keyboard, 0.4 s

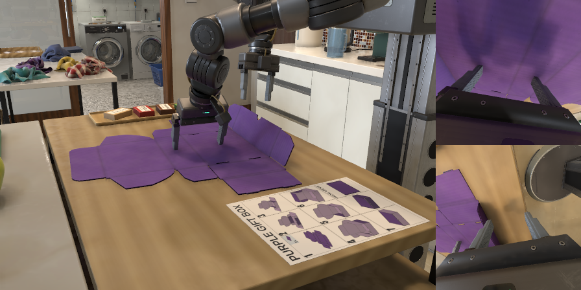R 111 271 1190, -8 98 -20, 93 14 34, 68. L -48 334 969, -13 92 36, -94 0 -34, 105. Base. Camera 351, 0 33 94, 100 0 0

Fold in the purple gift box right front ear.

R> a5 f18
